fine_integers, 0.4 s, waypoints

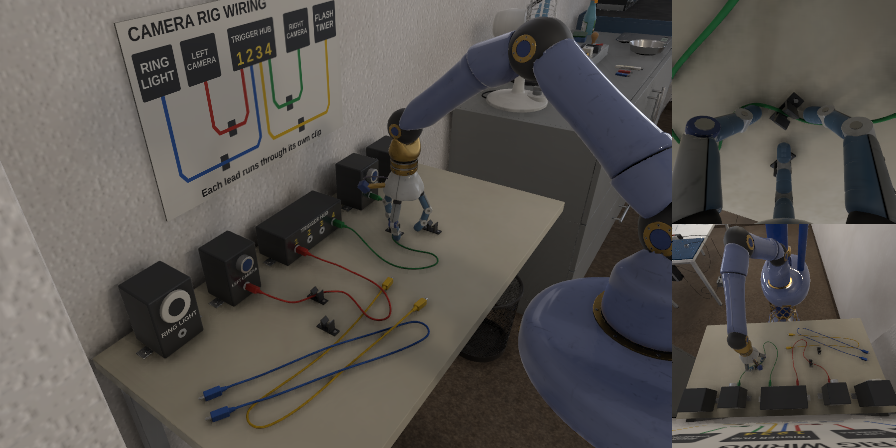R 584 -151 796, 0 0 -100, 19 -98 0, 54, tips 0 -37 146, 29 17 146, -29 17 147. Base. Camera 72 730 1456, 53 -66 -54, -80 -60 -5
58352,-15143,79620,31229,2990,-16,5375,0,-3718,14636,2893,1686,14609,-2948,1684,14658,0,0,0

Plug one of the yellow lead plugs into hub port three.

58447,-15263,82250,30920,5322,-7,3562,0,-2774,14436,1806,997,14308,-1786,1002,14259,10,8,2
